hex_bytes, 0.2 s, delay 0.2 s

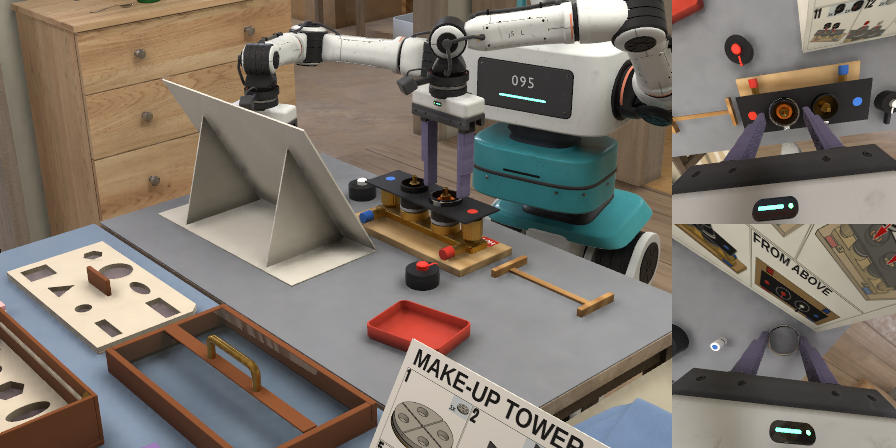R -166 779 1951, 0 100 0, -91 0 42, 59. L 171 674 1657, 0 100 0, -63 0 77, 70. Base. Camera 791, -1 41 91, 100 3 0

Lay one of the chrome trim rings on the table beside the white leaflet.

8008008008008008006688027FA864800800800C4E800800800
